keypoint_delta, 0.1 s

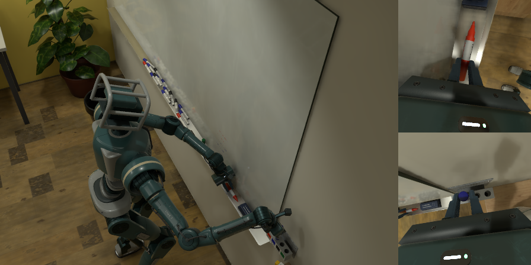R 379 1516 904, 50 83 24, 44 -1 -90, 23. L 199 1740 1274, 39 91 -16, -86 29 -42, 18. Base. Camera 2519, 2 72 69, 100 -2 0

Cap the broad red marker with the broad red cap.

R501502500510500479490500520 L500501500516495507485506492 B500500500
